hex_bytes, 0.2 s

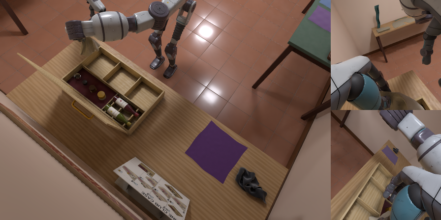R -329 1012 1016, -14 97 -19, 80 0 -61, 49, tips 21 23 153, 30 93 154, 6 93 155. L -417 1043 904, 15 97 21, 80 0 -60, 0, tips 21 -50 151, 30 -69 153, 6 -68 153. Base. Camera 2197, 7 91 40, 100 -8 0

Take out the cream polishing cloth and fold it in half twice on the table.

800800800800800800966800800800800800800800800800800800800800800800FFF800800800800800800800800800800800800
